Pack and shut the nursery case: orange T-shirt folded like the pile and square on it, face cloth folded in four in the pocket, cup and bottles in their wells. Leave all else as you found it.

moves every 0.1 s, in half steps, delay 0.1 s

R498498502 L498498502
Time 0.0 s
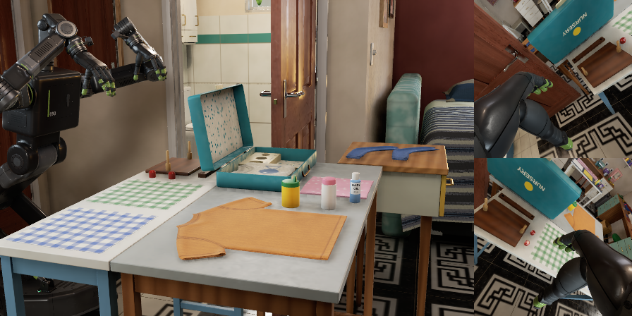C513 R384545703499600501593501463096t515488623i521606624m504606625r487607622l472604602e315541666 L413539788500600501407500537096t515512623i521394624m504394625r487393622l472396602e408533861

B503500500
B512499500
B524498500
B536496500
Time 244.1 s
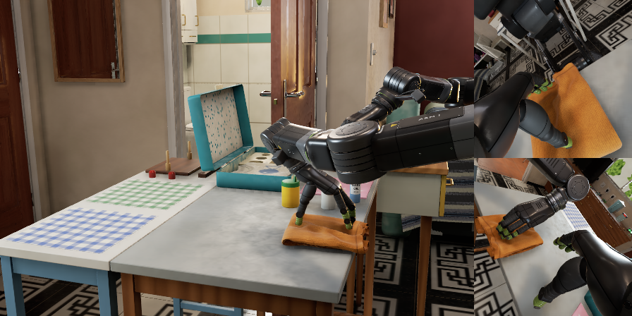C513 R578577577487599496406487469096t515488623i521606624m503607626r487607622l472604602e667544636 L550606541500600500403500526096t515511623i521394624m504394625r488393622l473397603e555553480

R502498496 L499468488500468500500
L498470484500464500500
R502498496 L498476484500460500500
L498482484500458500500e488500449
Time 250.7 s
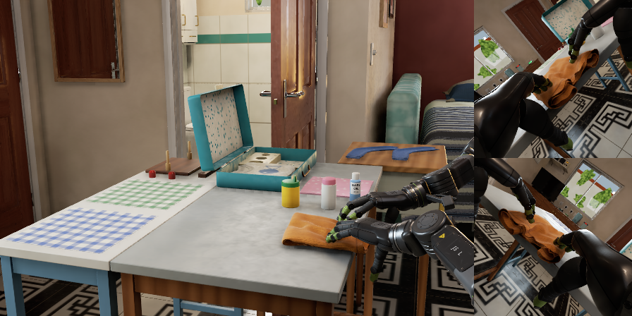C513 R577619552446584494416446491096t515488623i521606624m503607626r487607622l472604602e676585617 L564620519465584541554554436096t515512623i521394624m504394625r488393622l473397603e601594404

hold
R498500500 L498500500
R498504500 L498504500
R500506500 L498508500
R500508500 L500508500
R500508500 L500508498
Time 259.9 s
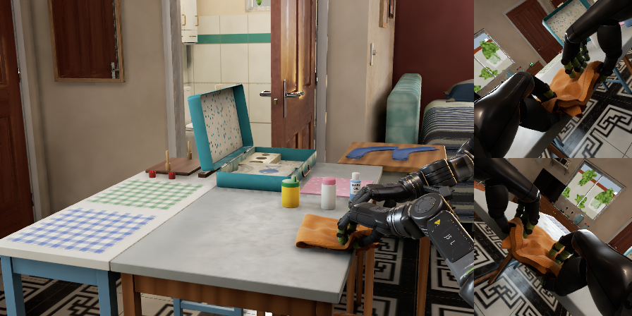C513 R574613547447585494416447490028t515523625i521575626m504555626r487554622l472556610e670588615 L565613524464584541554554436006t516463623i521442625m504442625r487446622l472444609e598597410

Rt500507500i500493500m500493499r501494500l500494500 Li500506498m500503499
Rt500506500i500493500m500494499
Rt500508500i500493500
Rt500509499i500493499
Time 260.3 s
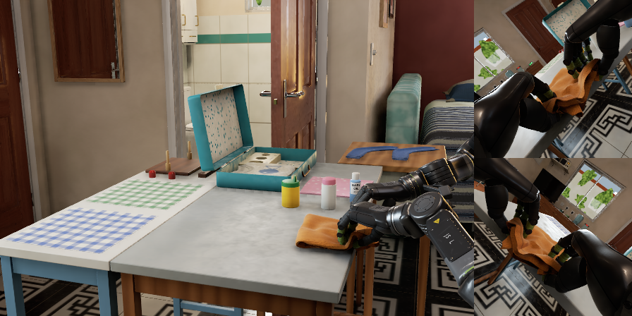C513 R574612547447585494416447490018t515527625i521568626m503551627r488549622l472550610e670588615 L564613524465584541554554436006t516463623i521442625m504442625r487447622l472445609e597597410

Rt500510499i500493499
Ri500494500
Rt499504499i500496500
Ri500495500
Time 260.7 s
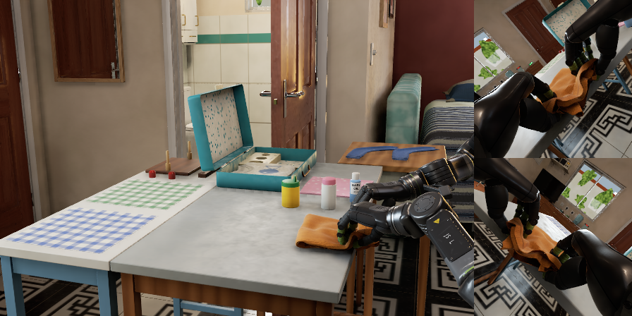C513 R574612547447585494416447490009t516532626i521560626m503551627r488548622l472549610e670588615 L564613524464584541554554436005t516463623i521442625m504442625r487447622l472445609e597597410

Ri500494500
Ri500494500
Ri500493499
Ri500492499
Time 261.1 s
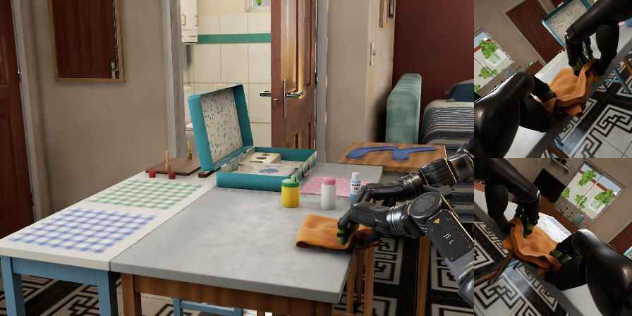C513 R574612547447585494416447490009t516530626i521556626m503551627r488548622l472549610e670588615 L564613524464584541554554436005t516463623i521442625m504442625r487447622l472445609e597597410

Ri500492498
hold
Rt500511498i499496499m501495498
Rt500516496i499495498m501494497
Rt501520495i499492497m501493497
hold
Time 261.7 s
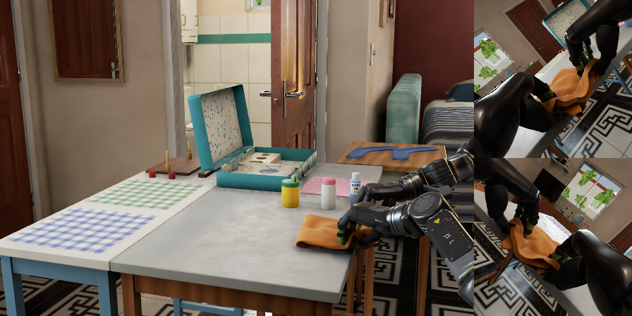C513 R574612547447585494416447490005t516532626i522553626m504551627r488548622l472549610e670588615 L564613524464584541554554436005t516463623i521442625m504442625r487447622l472445609e597597410

hold
Ri498491497
hold
hold
Rt501518495
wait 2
R498496500i499490496 L498494498
R498490502500500498500 L498488498
